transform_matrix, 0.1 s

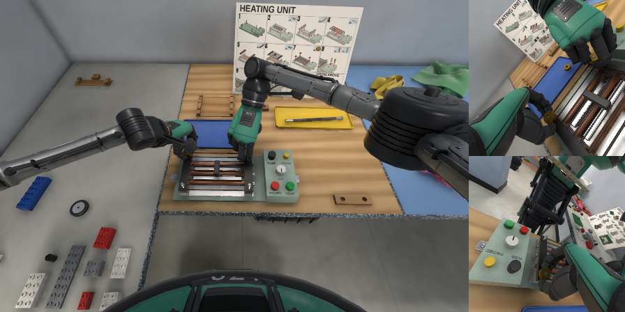R 459 -41 863, 0 -1 -100, -93 36 0, 19, tips 15 30 124, 24 64 124, 6 64 125, -10 40 65, -21 39 58. L 461 137 864, -1 1 -100, -93 36 1, 18, tips 16 -30 123, 24 -65 125, 6 -63 124, -10 -40 65, -21 -39 58. Base. Head 0 52. Camera 99 1 1363, 57 0 -82, 0 -100 0
right matrix: -0.359 -0.933 0.001 0.459 -0.933 0.359 -0.010 -0.041 0.009 -0.004 -1.000 0.863; gripper: 0.019; thumb: 0.015 0.030 0.124; index: 0.024 0.064 0.124; middle: 0.006 0.064 0.125; ring: -0.010 0.040 0.065; little: -0.021 0.039 0.058
left matrix: -0.358 -0.934 -0.008 0.461 -0.934 0.358 0.015 0.137 -0.011 0.013 -1.000 0.864; gripper: 0.018; thumb: 0.016 -0.030 0.123; index: 0.024 -0.065 0.125; middle: 0.006 -0.063 0.124; ring: -0.010 -0.040 0.065; little: -0.021 -0.039 0.058
base: 0.000 0.000 0.000
head: -0.001 0.909

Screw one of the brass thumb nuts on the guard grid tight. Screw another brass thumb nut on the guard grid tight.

right matrix: -0.676 -0.737 -0.001 0.459 -0.737 0.676 -0.001 -0.041 0.002 0.000 -1.000 0.864; gripper: 0.003; thumb: 0.018 0.057 0.113; index: 0.022 0.051 0.121; middle: 0.005 0.051 0.119; ring: -0.010 0.040 0.062; little: -0.020 0.040 0.056
left matrix: -0.680 -0.734 -0.005 0.460 -0.734 0.680 0.000 0.136 0.003 0.004 -1.000 0.864; gripper: 0.002; thumb: 0.018 -0.055 0.114; index: 0.022 -0.049 0.120; middle: 0.005 -0.050 0.119; ring: -0.010 -0.040 0.062; little: -0.020 -0.040 0.056
